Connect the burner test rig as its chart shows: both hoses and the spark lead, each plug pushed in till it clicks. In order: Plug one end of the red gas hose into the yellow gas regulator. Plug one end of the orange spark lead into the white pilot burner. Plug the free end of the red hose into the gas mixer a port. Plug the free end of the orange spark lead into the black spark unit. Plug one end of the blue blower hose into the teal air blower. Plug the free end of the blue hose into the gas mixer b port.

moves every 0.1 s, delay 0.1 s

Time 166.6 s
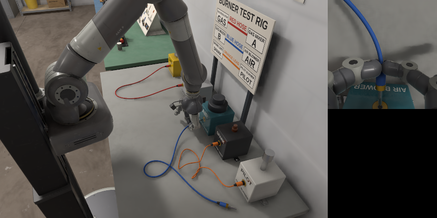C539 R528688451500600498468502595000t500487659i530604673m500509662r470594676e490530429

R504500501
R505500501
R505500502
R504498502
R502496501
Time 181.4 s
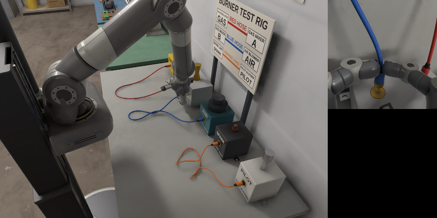C539 R517686504497591542470459586002t500485658i530613667m500510660r470614665e500540423

R507500501
R508500502i500506495
R508500502i500507495r500501499e499501503
R508499502r500502499e499500503
R509499502i500506495e500501501
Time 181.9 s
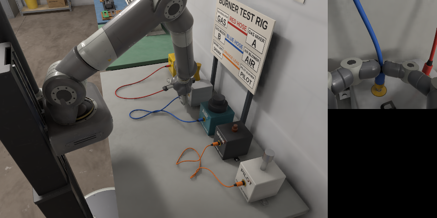C539 R519686505497591542470459586001t500485658i530616665m500510660r470615665e500540424

R511499502r500502499e501502501
R512499502i500504497
R513499503m500494497r500502498
R512499503r500503497
R511499502
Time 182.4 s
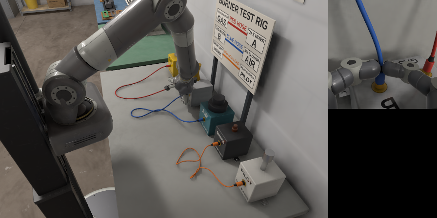C539 R522686505497591542470459586001t500485658i530619662m500510660r470618663e501541425

R509499501r500499500
R507499501
R505499500
R503499500
R502499499
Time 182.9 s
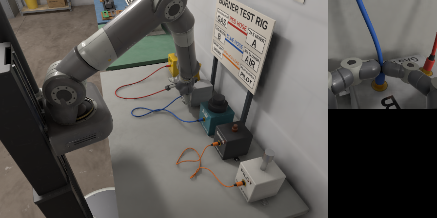C539 R522686505497591542470459586001t500485658i530619662m500510660r470617663e501541425

R502499499
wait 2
R501499499m500495497
R500499499t500495501i500503497m500504499r500503498
R499498499t500485500i500505496m500516500r500505496
R498497499t500480502m500522500r500506495
R495495498t500484501r500506496
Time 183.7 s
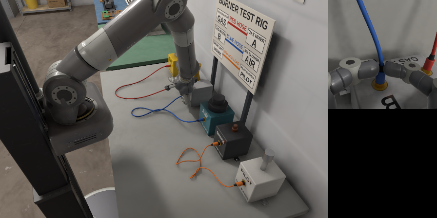C539 R522685505497591542470459586017t500478658i530620661m500518660r470620660e500540424

R492493498i500505496
R488488497
R483483495i500502498
R478476493t500499499
R475470492t500500499
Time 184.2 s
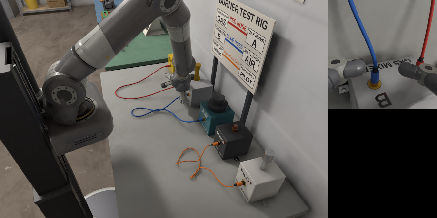C539 R515679503498591542470459586044t500465659i530624657m500532660r470625657e494532421

R473467491
R472465492
R472465491
R471466490
R472468491
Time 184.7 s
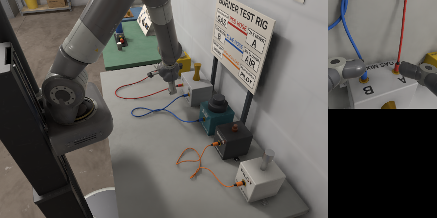C539 R500660499498591542470460586044t500465658i530624657m500532660r470625657e476515414

R475470493
R480475495
R485481497
R492490499
hold
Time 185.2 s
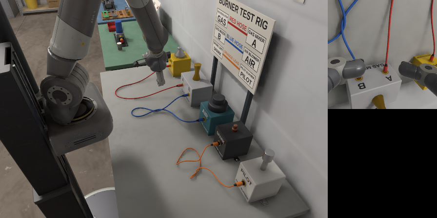C539 R488646496498591542470460586044t500465658i530624657m500532660r470625657e461506410

hold
hold
hold
hold
hold
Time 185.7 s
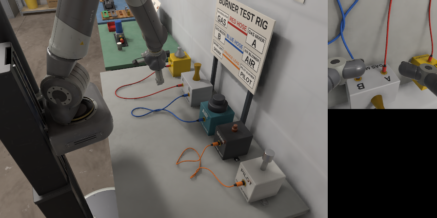C539 R488646496497591542470459586044t500465658i530624657m500532660r470625657e461506409

hold
hold
hold
hold
hold
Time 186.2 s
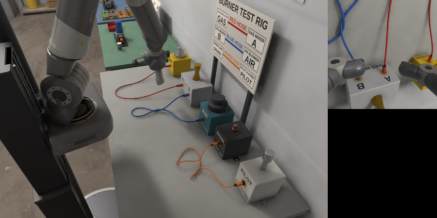C539 R488646496497591542470459586044t500465658i530624657m500532660r470625657e461506409

hold
hold
hold
hold
hold
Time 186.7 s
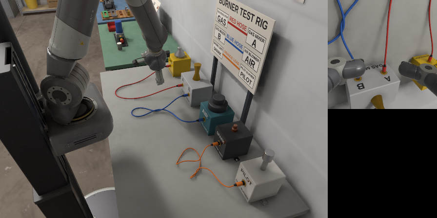C539 R488646496497591542470459586044t500465658i530624657m500532660r470625657e461506409

done
